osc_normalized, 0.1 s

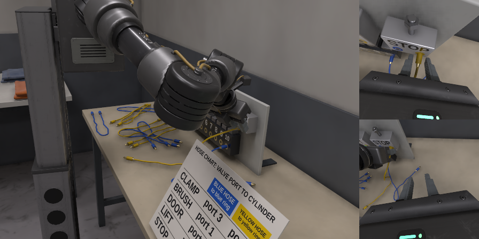R 466 -282 286, 55 33 -77, 50 -87 0, 30. L 560 -88 197, 64 11 -76, 18 -98 1, 30. Base. Camera 34 -1163 687, 24 90 -37, 97 -25 3

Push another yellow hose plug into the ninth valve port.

[0.000, 0.000, 0.000, 0.000, 0.000, 0.000, 0.45, -0.070, -0.012, 0.044, 0.008, 0.011, 0.013, 0.45, 0.000, 0.000, 0.000]
